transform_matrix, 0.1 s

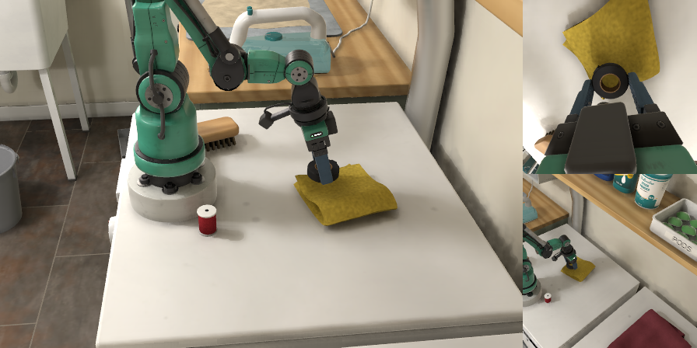R 242 -26 913, 26 0 -97, 0 -100 0, 51. Camera 59 -775 1428, 9 82 -57, 99 -11 1
matrix: 0.966 0.004 0.258 0.242 0.004 -1.000 0.001 -0.026 0.258 0.000 -0.966 0.913; gripper: 0.051

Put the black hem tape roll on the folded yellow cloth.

matrix: 0.966 0.004 0.258 0.242 0.004 -1.000 0.002 -0.026 0.258 -0.001 -0.966 0.904; gripper: 0.041
